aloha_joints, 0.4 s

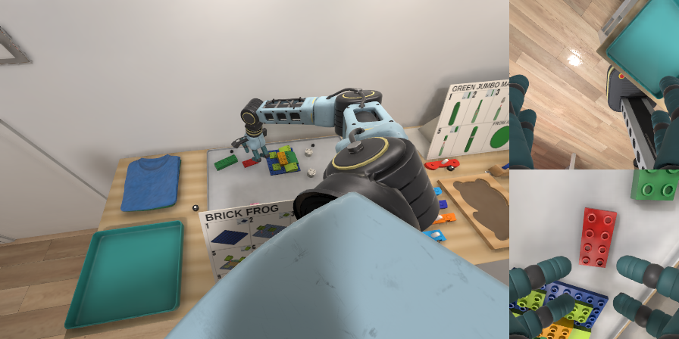R joints 41 66 -64 82 74 -69 30, 446 -436 44, -1 -1 -100, 96 -26 0, 32, tips 19 -24 109, 19 24 109, -19 24 109, -19 -24 109. L joints 78 64 -54 101 -91 115 -56, 456 341 370, 0 0 -100, 0 -100 0, 112, tips 19 66 131, 19 -66 131, -19 -66 131, -19 66 131. Torso joints 727. Base. Head -48 55. Camera 102 -54 677, 38 -43 -82, -74 -67 0
[1.359, 1.123, -0.948, 1.754, -1.586, 2.010, -0.972, 1.00, 0.019, 0.066, 0.131, 0.019, -0.066, 0.131, -0.019, -0.066, 0.131, -0.019, 0.066, 0.131, 0.720, 1.160, -1.116, 1.434, 1.289, -1.200, 0.520, 0.29, 0.019, -0.024, 0.109, 0.019, 0.024, 0.109, -0.019, 0.024, 0.109, -0.019, -0.024, 0.109, 0.727, 0.000, 0.000, 0.000, -0.837, 0.959]

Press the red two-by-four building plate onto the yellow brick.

[1.359, 1.124, -0.948, 1.755, -1.585, 2.009, -0.971, 1.00, 0.019, 0.066, 0.131, 0.019, -0.066, 0.131, -0.019, -0.066, 0.131, -0.019, 0.066, 0.131, 0.709, 1.100, -1.116, 1.412, 1.253, -1.189, 0.701, 0.29, 0.019, -0.024, 0.110, 0.019, 0.025, 0.109, -0.019, 0.024, 0.109, -0.019, -0.025, 0.109, 0.727, 0.000, 0.000, 0.000, -0.837, 0.959]
